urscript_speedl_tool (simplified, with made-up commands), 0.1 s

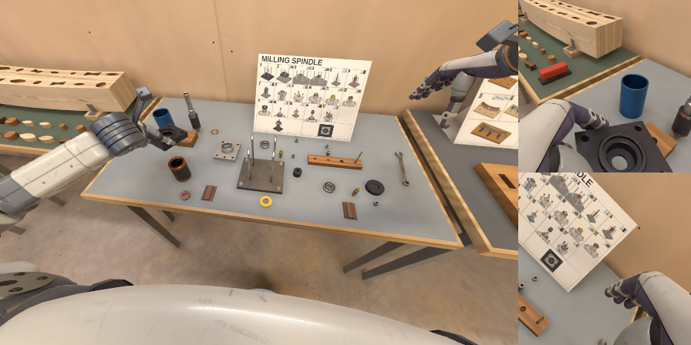R 411 256 395, 0 100 0, -4 0 100, 96, tips 15 -12 123, 21 106 124, 4 106 125, -13 107 122, -28 104 102. L -314 402 456, 29 81 50, 86 1 -51, 80, tips 13 -2 125, 24 -97 127, 6 -96 125, -10 -42 56, -22 -42 51. Camera 549, 0 79 61, 100 0 0

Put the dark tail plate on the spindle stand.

right: speedl(in_tool([0.000, 0.000, 0.000, 0.00, 0.00, 0.00]), a=5)
right: rq_move(0)
right: set_thumb([0.000, 0.000, 0.000])
right: set_index([0.000, 0.000, 0.000])
right: set_middle([0.000, 0.000, 0.000])
right: set_ring([0.000, 0.000, 0.000])
right: set_little([0.000, 0.000, 0.000])
left: speedl(in_tool([0.100, 0.162, 0.007, -0.41, 0.06, 0.60]), a=5)
left: rq_move(83)
left: set_thumb([0.000, 0.000, 0.000])
left: set_index([0.000, 0.000, 0.000])
left: set_middle([0.000, 0.000, 0.000])
left: set_ring([0.000, 0.000, 0.000])
left: set_little([0.000, 0.000, 0.000])
